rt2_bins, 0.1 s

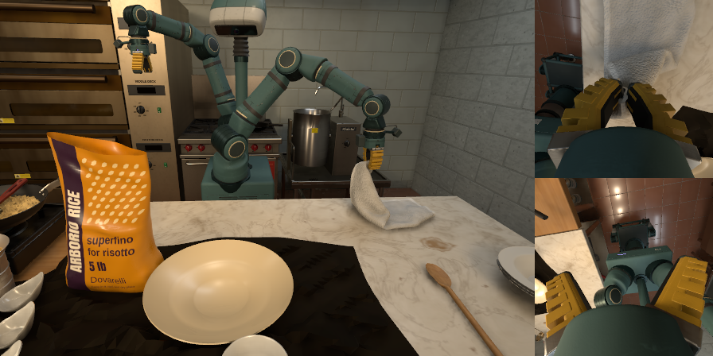R 390 48 448, 0 0 -100, 0 -100 0, 87. L -430 377 174, -7 0 -100, 0 100 0, 7. Camera 5 1302 490, -8 -93 -36, -100 8 2

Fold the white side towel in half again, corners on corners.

0 128 128 128 128 128 128 1 142 128 125 128 124 128 233
